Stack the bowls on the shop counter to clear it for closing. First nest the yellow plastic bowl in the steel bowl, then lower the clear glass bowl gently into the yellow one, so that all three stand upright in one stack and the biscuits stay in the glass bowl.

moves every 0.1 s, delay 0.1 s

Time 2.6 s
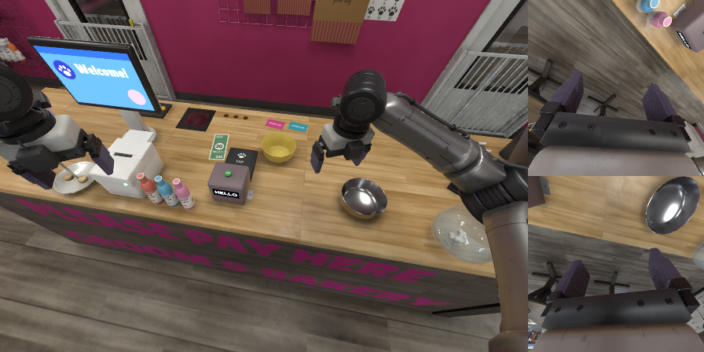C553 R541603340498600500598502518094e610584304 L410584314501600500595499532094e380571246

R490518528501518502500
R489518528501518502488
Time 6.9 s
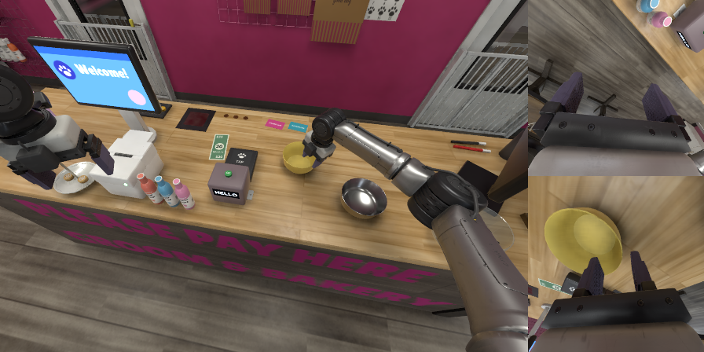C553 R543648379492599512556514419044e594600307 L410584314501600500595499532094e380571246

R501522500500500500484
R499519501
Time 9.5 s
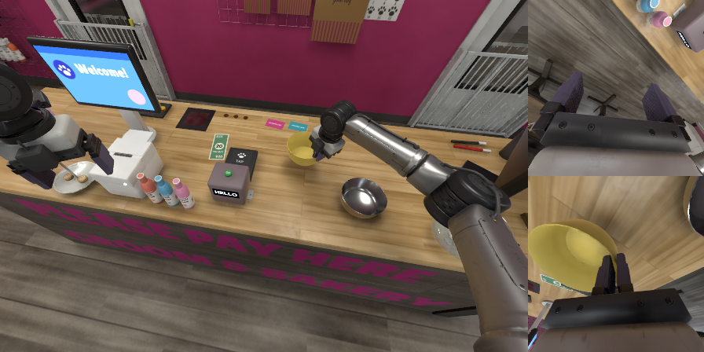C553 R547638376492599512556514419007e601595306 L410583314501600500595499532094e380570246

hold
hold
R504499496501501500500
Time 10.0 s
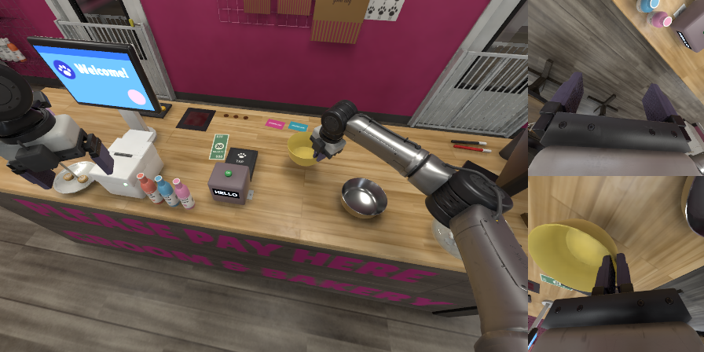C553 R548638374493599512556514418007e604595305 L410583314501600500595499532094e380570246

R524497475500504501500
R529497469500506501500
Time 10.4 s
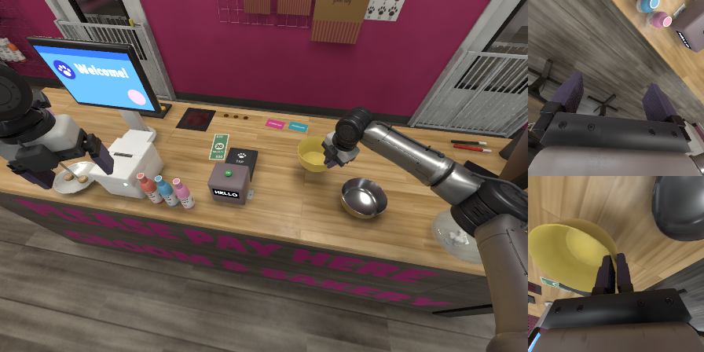C553 R558637364493599513550515415007e619594296 L410583314501600500595499532094e380570246

R537498463500506500500
R535498463499507500500
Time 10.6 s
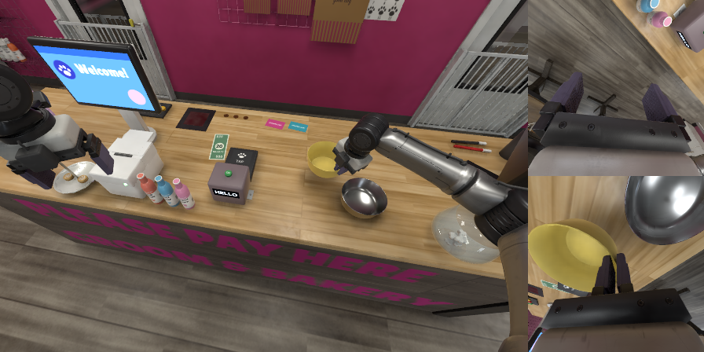C553 R564636358493599513547515413007e623593293 L410583314501600500595499532094e380570246

R534499463499507501500
R534499463500506501500
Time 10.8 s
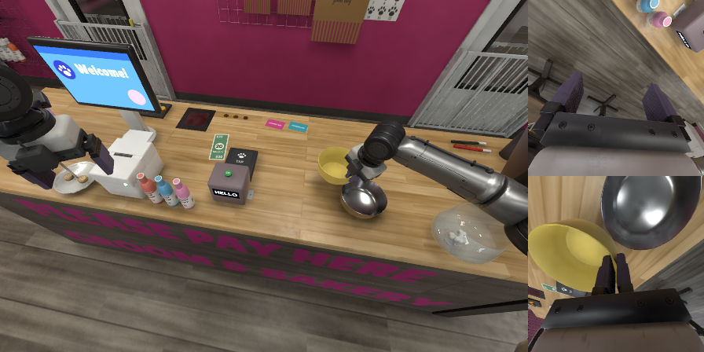C553 R573636348494599513542515410007e634588283 L410584314501600500595499532094e380571246

R535500464500506500500
R531502468500505500500
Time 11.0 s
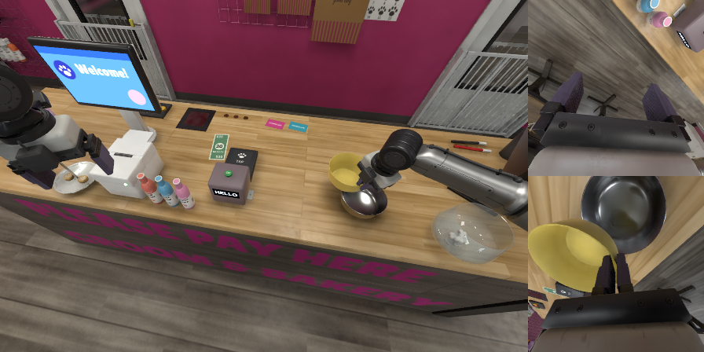C553 R580636341494599514538515409007e641584275 L410584314501600500595499532094e380571246

R526504474500504500500
R517505483500503500500
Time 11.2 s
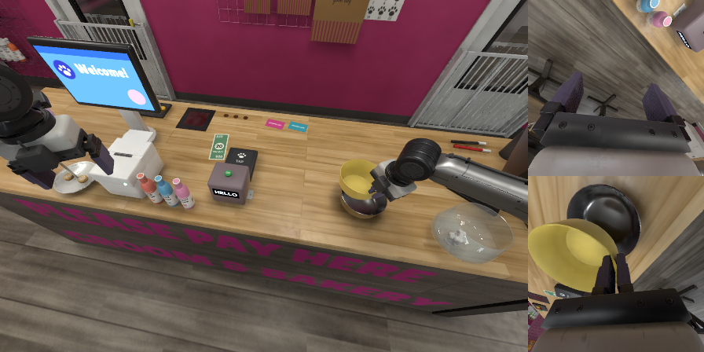C553 R586636334495599514535515408007e645579269 L410584314501600500595499532094e380571246

R510505489
R504504495
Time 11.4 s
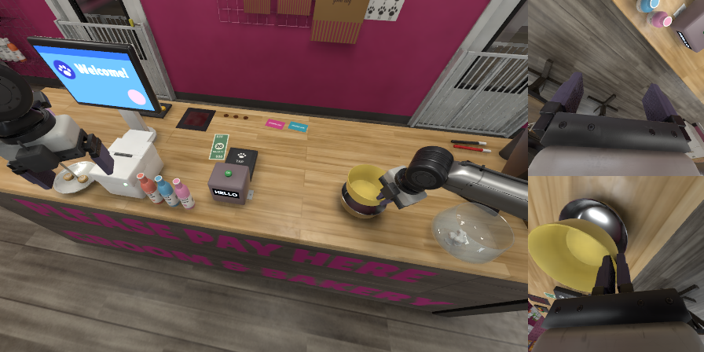C553 R589638331495599514533515407007e647577267 L410584314501600500595499532094e380571246

R502502498500501500500
hold
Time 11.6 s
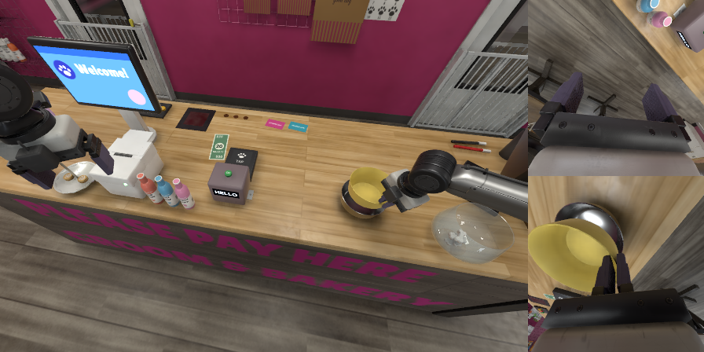C553 R590638330495599514533515407007e647577266 L410584314501600500595499532094e380571246

hold
hold
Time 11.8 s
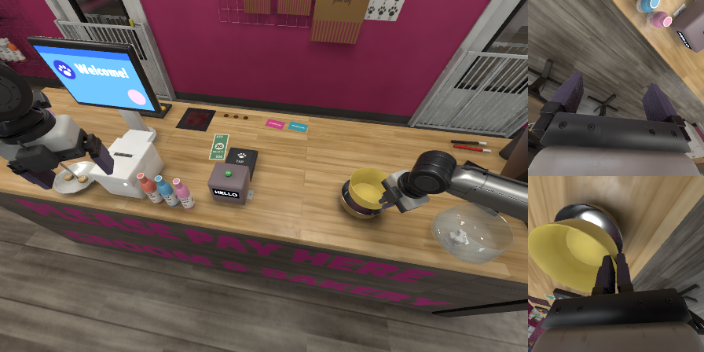C553 R590639330495599514532515407007e647577266 L410584314501600500595499532094e380571246

R500504501
R500510502
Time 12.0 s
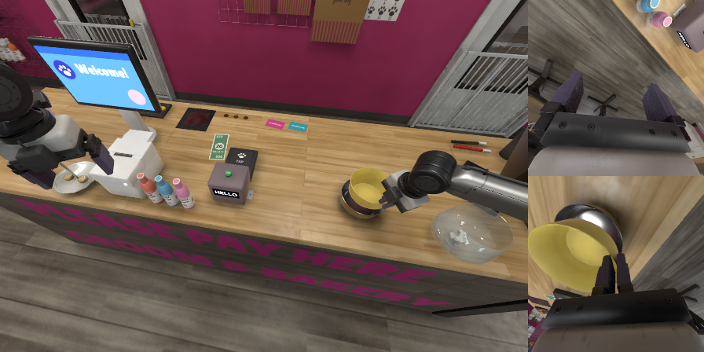C553 R590639330495599514532515407007e647577266 L410584314501600500595499532094e380571246

R499518502
R499522501
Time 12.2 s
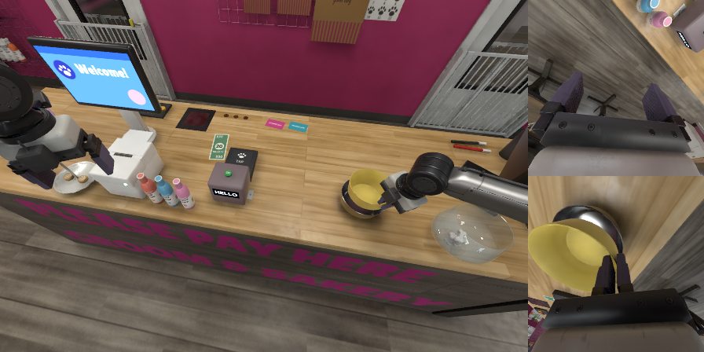C553 R590642331495599514532515407007e647579267 L410584314501600500595499532094e380571246

R500524500
R501523500
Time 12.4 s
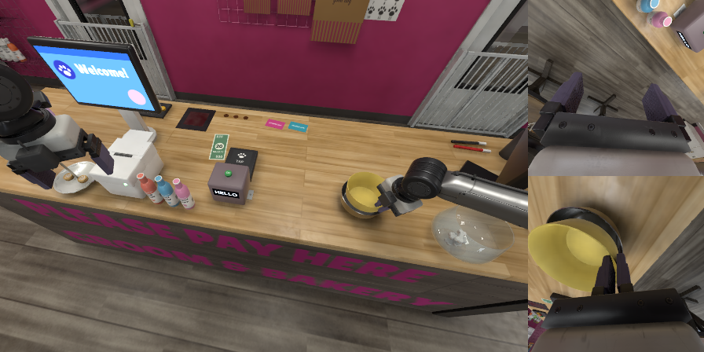C553 R590647331495599514532515407007e646580268 L410584314501600500595499532094e380571246

R501519499
R500514499
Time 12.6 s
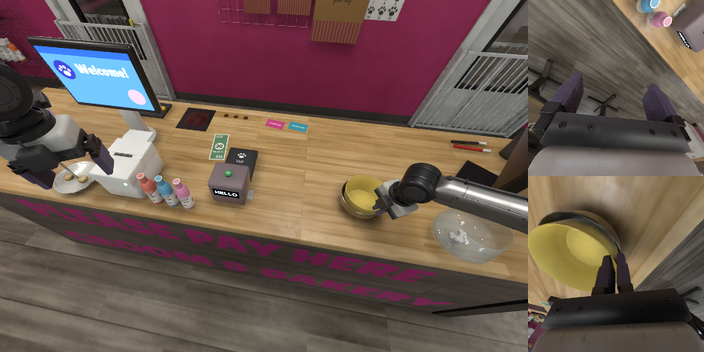C553 R590652331495599514532515407007e646582268 L410584314501600500595499532094e380571246

R500509500
R500506500500500500515
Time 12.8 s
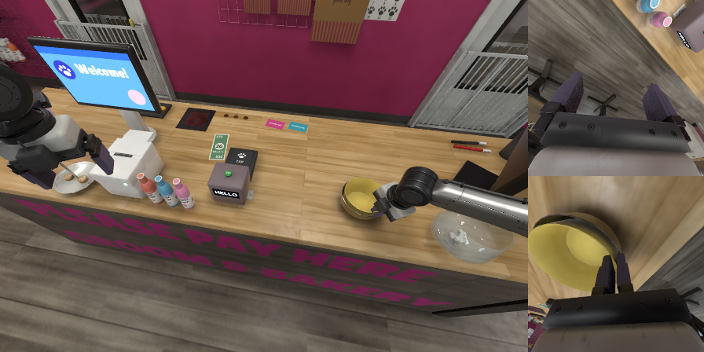C553 R590654331495599514532515407007e645583268 L410584314501600500595499532094e380571246

hold
hold
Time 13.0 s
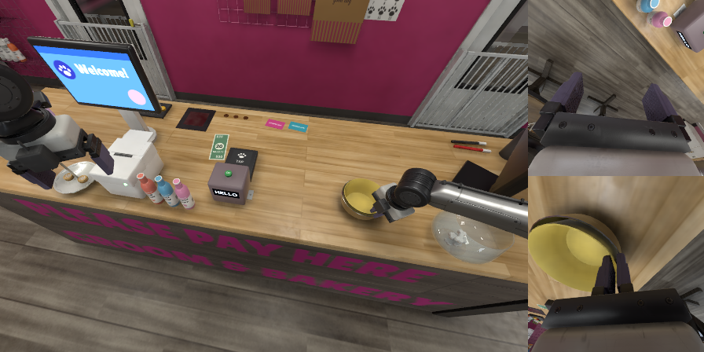C553 R590655331495599514532515407007e645583268 L410584314501600500595499532094e380571246

hold
hold
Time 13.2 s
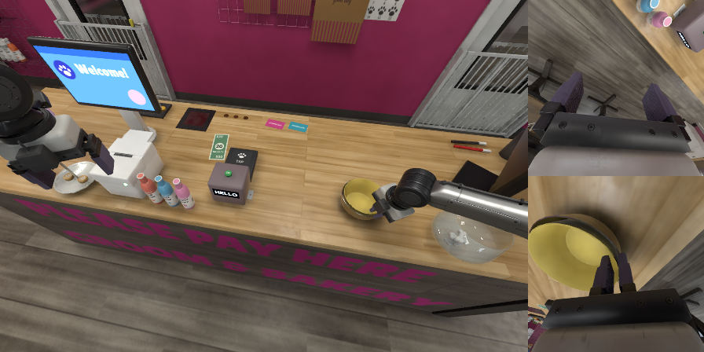C553 R590655330495599514532515407021e645583268 L410584314501600500595499532094e380571246

hold
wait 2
R500492499
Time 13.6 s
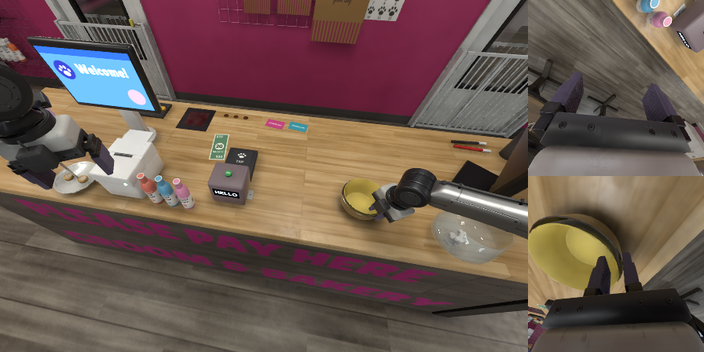C553 R590654331495599514532515407022e645583268 L410584314501600500595499532094e380571246

R500482497
R503469496500498500505
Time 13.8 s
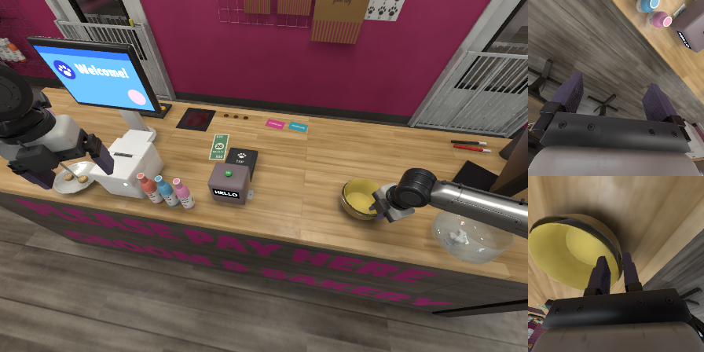C553 R590654330495599514532515407022e645582268 L410584314501600500595499532094e380571246

R507461494501497500506
R516455492502493499500
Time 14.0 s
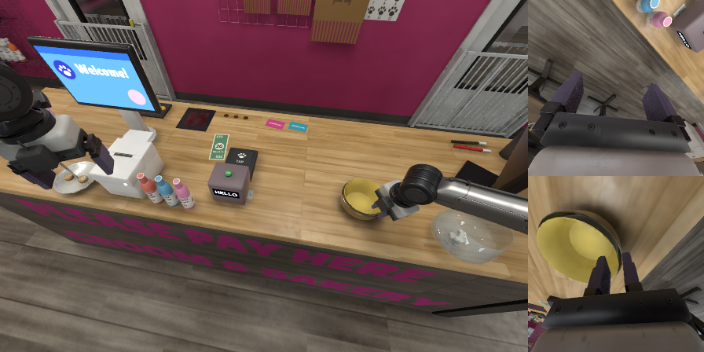C553 R590648330495599514533515407022e647580267 L410584314501600500595499532094e380571246

R524454489503489498510
R533458486504486497500e514466464
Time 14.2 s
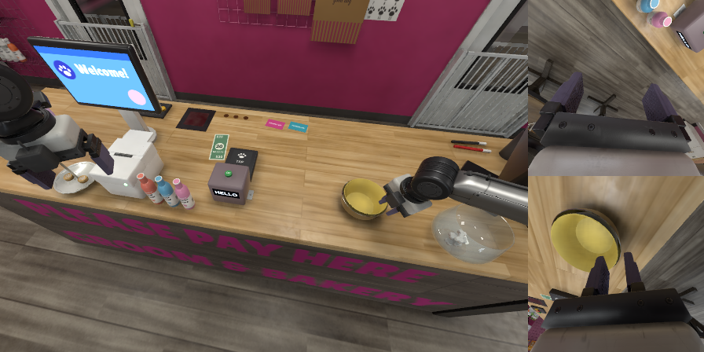C553 R594636327495599516539517409032e650571260 L410584314501600500595499532094e380571246

R537464485505483497504
R539472485506482496500
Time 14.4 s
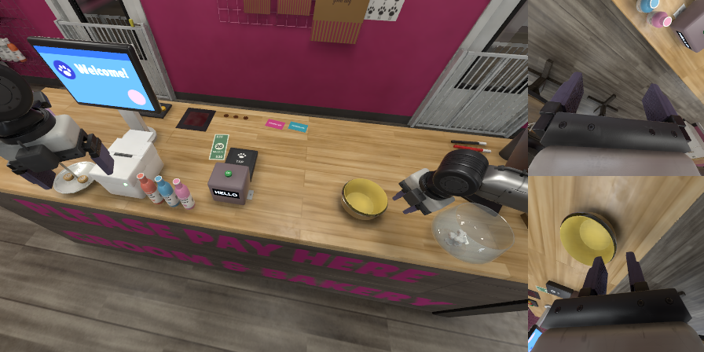C553 R601628325495598519549519415036e653564251 L410584314501600500595499532094e380571246

R539478487506481496504
R539482488505482497500e504475461
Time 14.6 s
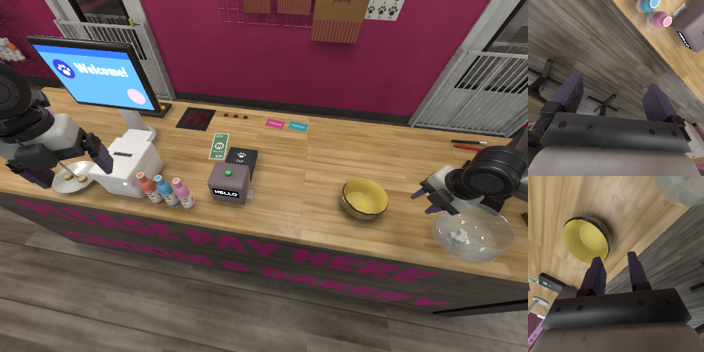C554 R606620319495598521558520421036e653557244 L409580310501600500594499533094e380568242

R540485487505481497504
R539490487506481496500
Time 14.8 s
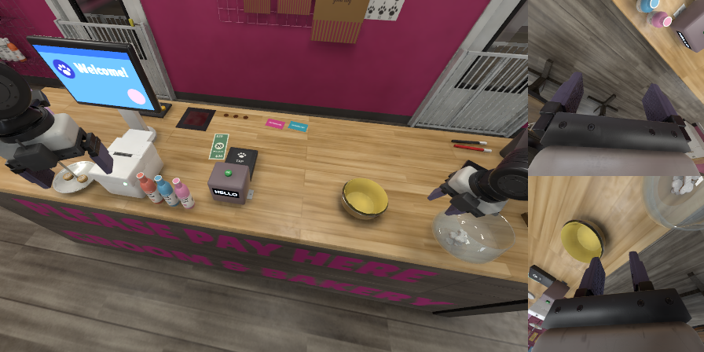C554 R616616317494597525570522432044e654549232 L409580310501600500594499533094e380568242

R539498487506482496500
R534513492505484497500
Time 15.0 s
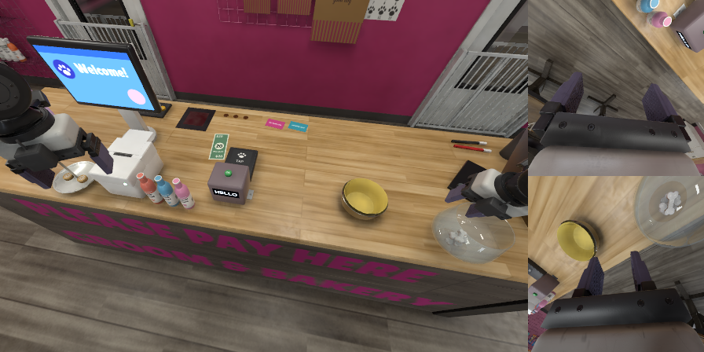C554 R624614314493596529579523444044e654546225 L409581310501600500594499533094e380568242

R529526497504486497500
R517530502503491498500
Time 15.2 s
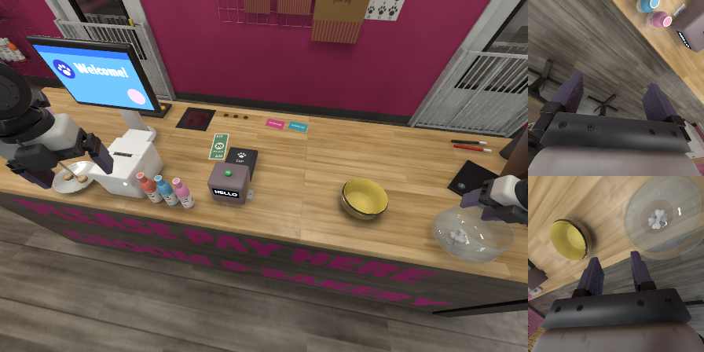C554 R629616312492595530584523451044e654545223 L409581310501600500594499533094e380568242

R508526504502496499500
R502517503
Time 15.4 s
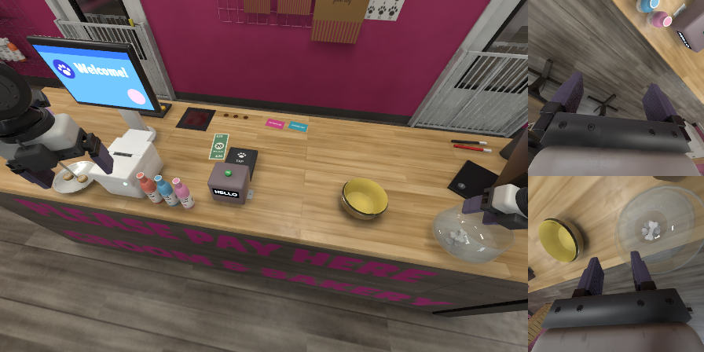C554 R633623313491594532588523459044e654547225 L409581310501600500594499533094e380568242

R500509502
R499503501
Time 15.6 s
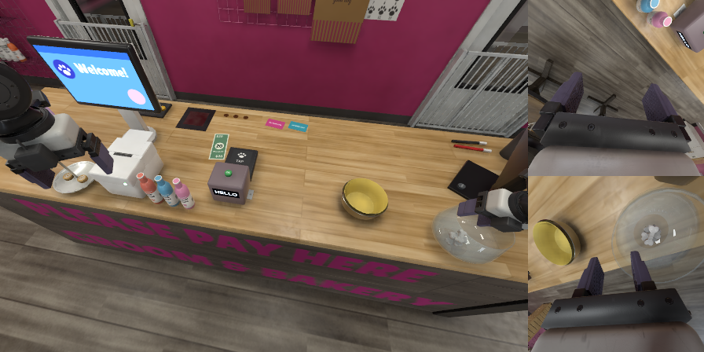C554 R634626314491594533588523459044e654548226 L409581310501600500594499533094e380568242

hold
hold
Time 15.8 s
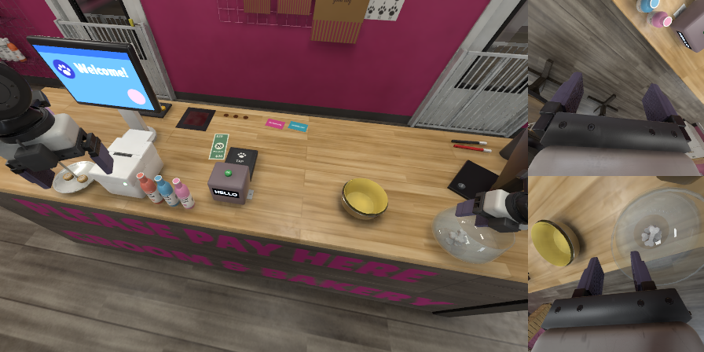C554 R634627314491594533588523459044e654548226 L409581310501600500594499533094e380568242

hold
R498504501
R497510503499500499495
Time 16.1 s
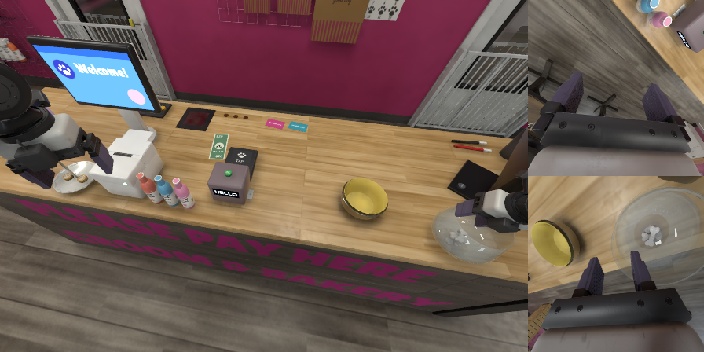C554 R633627314491594533588523459044e654548226 L409581310501600500594499533094e380568242

R496519506
R496524508499500500490
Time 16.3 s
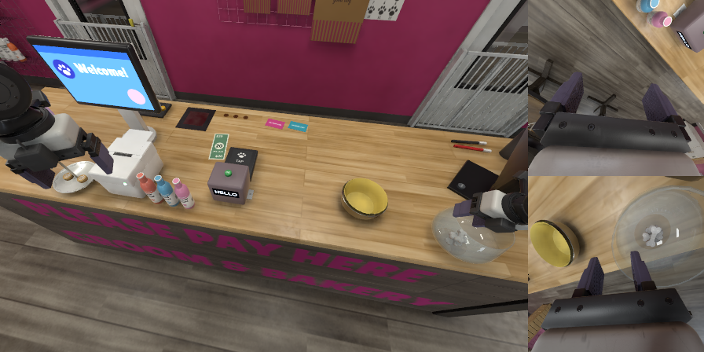C554 R633630315492594532589522459044e655549229 L409581310501600500594499533094e380568242

R497526508500500500500
R498523508500500500484
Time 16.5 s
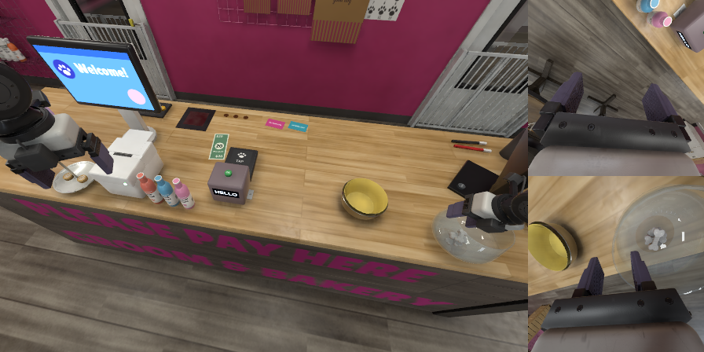C554 R632635316491595531589522459044e655552233 L409581310501600500594499533094e380568242

R499517506
R499511503
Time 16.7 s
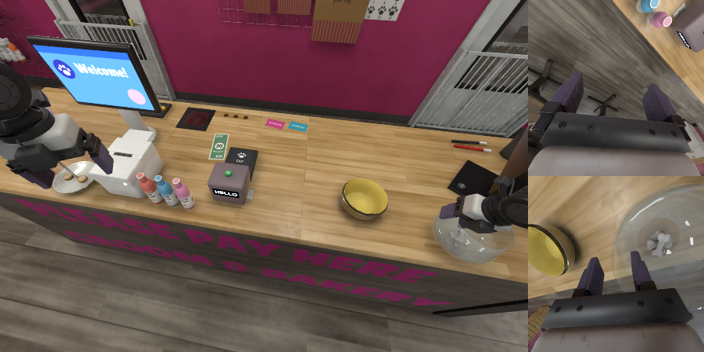C554 R632640318492595532589522459044e655554236 L409581310501600500594499533094e380568242

R500505501
hold
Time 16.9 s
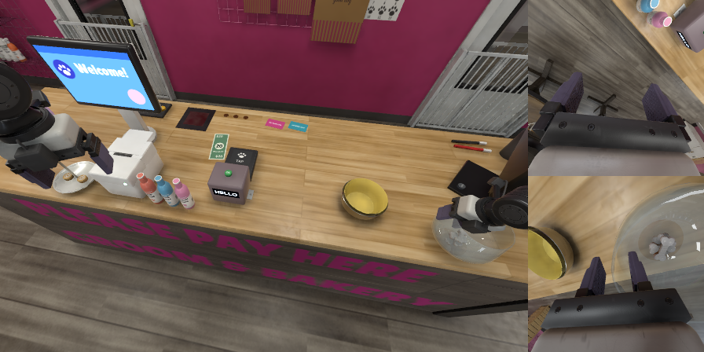C554 R631641318492595532589522459029e654554237 L409581310501600500594499533094e380568242

hold
R500500500500500500472
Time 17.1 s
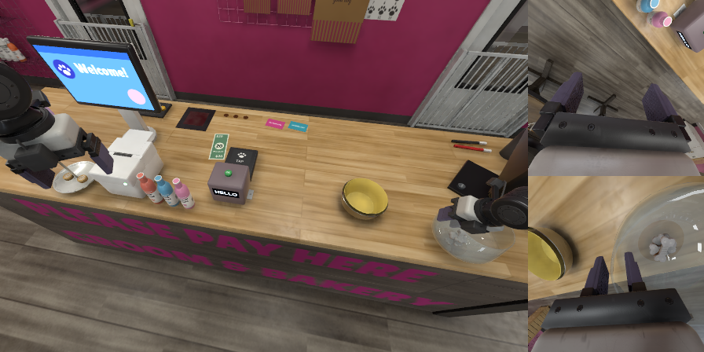C554 R631642318492595532589522459028e654554237 L409581310501600500594499533094e380568242

hold
hold
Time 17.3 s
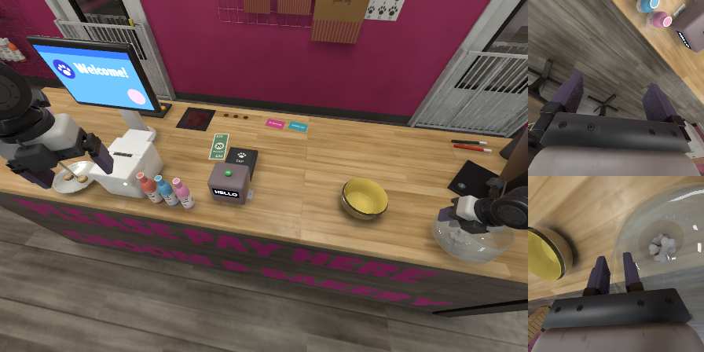C554 R631642318492595532589522459020e654554237 L409581310501600500594499533094e380568242

hold
hold
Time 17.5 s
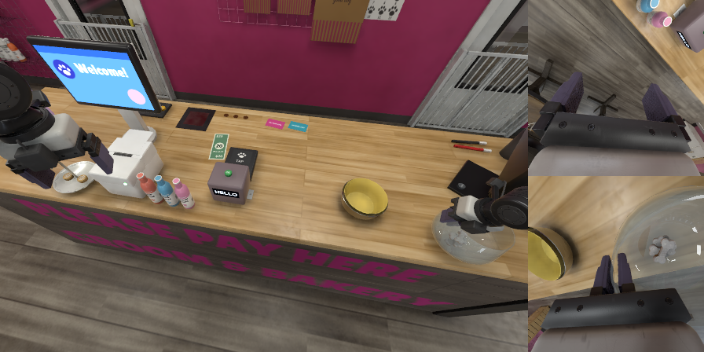C554 R631642318491594532589522459010e654554237 L409581310501600500594499533094e380568242

hold
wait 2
R498495500
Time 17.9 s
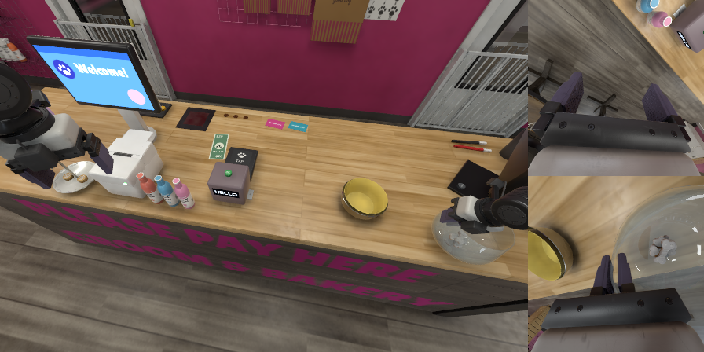C554 R631642318491594532588522459010e654554237 L409581310501600500594499533094e380568242

R495489500
R486485501
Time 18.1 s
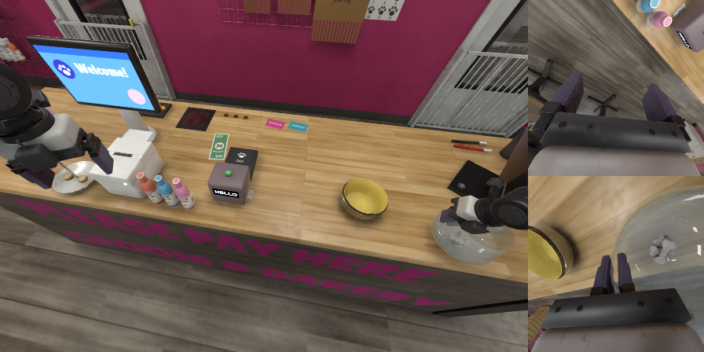C554 R630640318491594532588522459010e654554236 L409581310501600500594499533094e380568242

R476484500e501502499
R466485499
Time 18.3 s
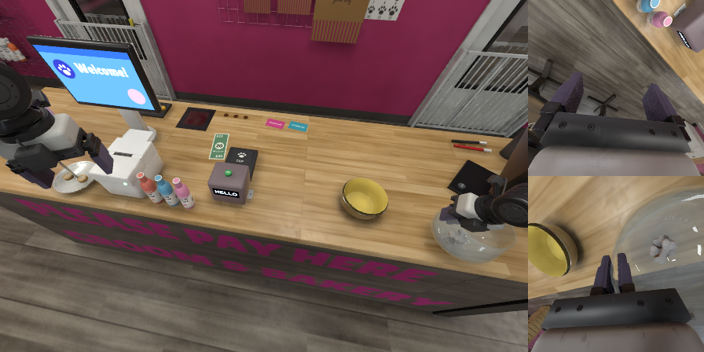C554 R628638318491594532588522459010e654553236 L409581310501600500594499533094e380568242

R463486499
R466490499
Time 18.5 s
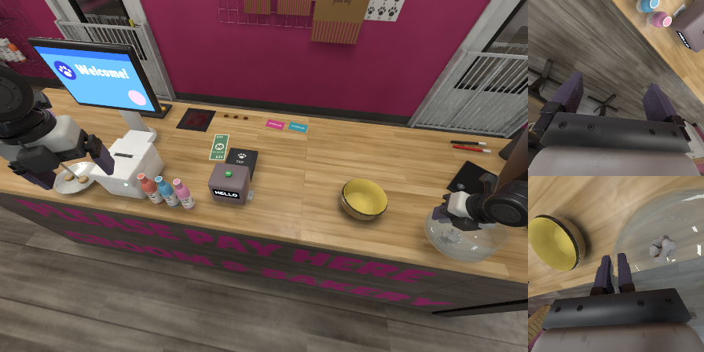C553 R619638321491594532588522458010e655558240 L410584314501600500595499532094e380571246

R471491500
R478493500
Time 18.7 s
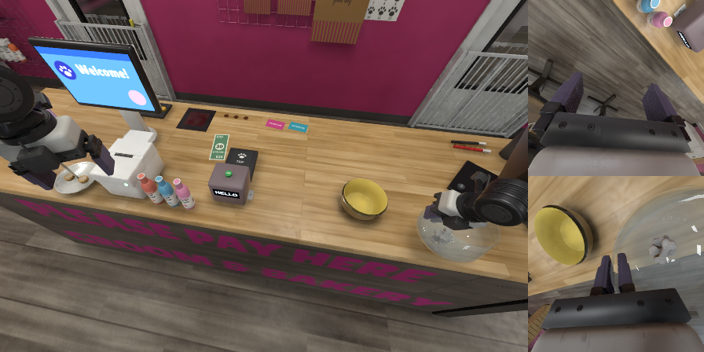C553 R614636321491594532588522458010e655559240 L410584314501600500595499532094e380571246

R485495499500500499500
R492497499
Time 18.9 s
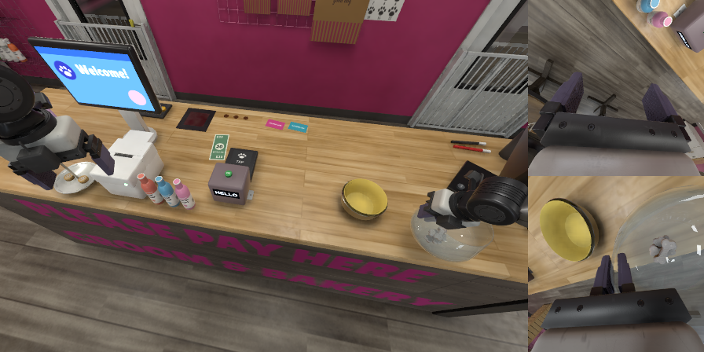C553 R610635321491594532588522458010e655560242 L410584314501600500595499532094e380571246

hold
hold
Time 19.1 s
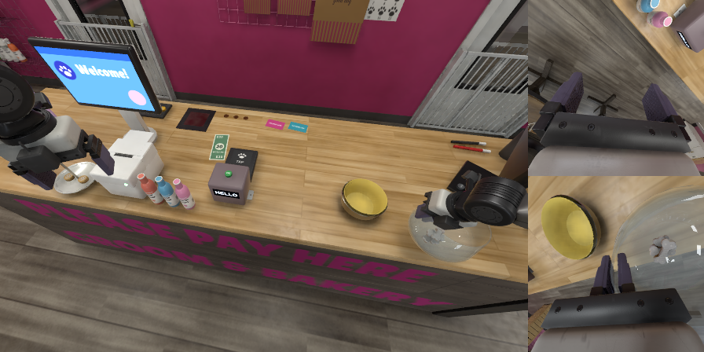C553 R609635320491594532588522458010e655560243 L410584314501600500595499532094e380571246

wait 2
R497495503
R493491507
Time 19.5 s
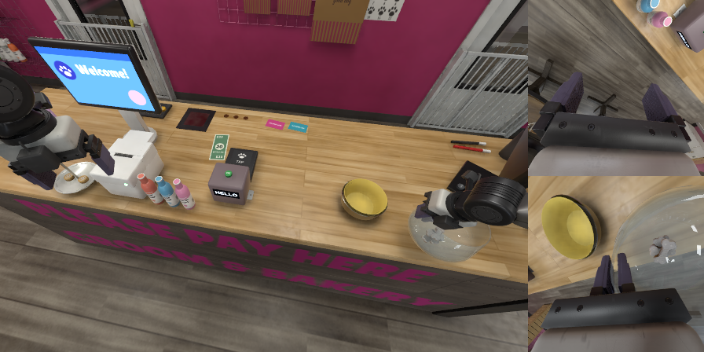C553 R609635320491594532588522458010e655560243 L410584314501600500595499532094e380571246

R487486512
R482483516
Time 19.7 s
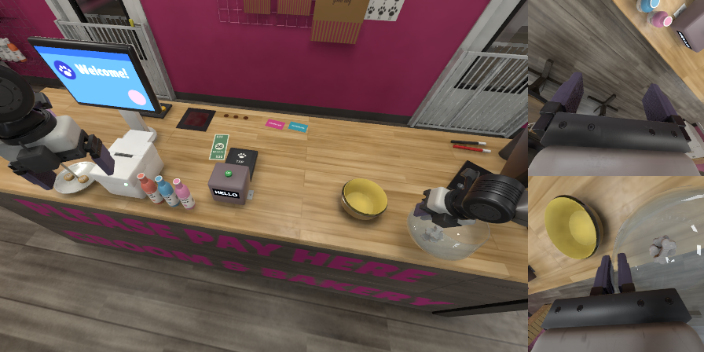C553 R607633322492594532588522458010e655561245 L410584314501600500595499532094e380571246

R475480522
R470478526
